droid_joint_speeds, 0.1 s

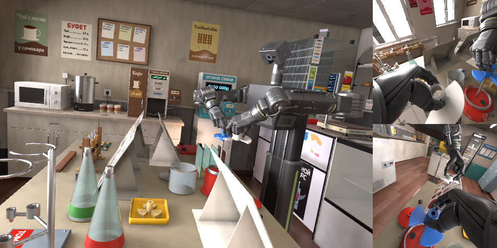R joints 82 12 -79 87 102 -60 4, 440 142 305, -36 12 -93, 29 96 2, 16, tips 11 24 104, 20 53 105, 6 53 105, -9 36 47, -18 35 43. L joints 112 77 -113 93 131 -56 -11, 502 324 331, -21 -45 -86, -91 42 0, 31, tips 12 -15 104, 19 -58 105, 6 -60 105, -8 -36 47, -19 -35 43. Torso joints 763. Base. Camera 1070 1095 508, -41 -90 -17, -91 40 11

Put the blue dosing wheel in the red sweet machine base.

[-0.18, 0.02, -0.05, 0.01, -0.09, 0.17, 0.00, 0.99, 0.000, 0.000, 0.000, 0.000, 0.000, 0.000, 0.000, 0.000, 0.000, 0.000, 0.000, 0.000, 0.000, 0.000, 0.000, 0.00, 0.00, 0.00, 0.00, 0.00, 0.00, 0.00, 0.81, 0.000, 0.000, 0.000, 0.000, 0.000, 0.000, 0.000, 0.000, 0.000, 0.000, 0.000, 0.000, 0.000, 0.000, 0.000, 0.000, 0.000, 0.000, 0.00]
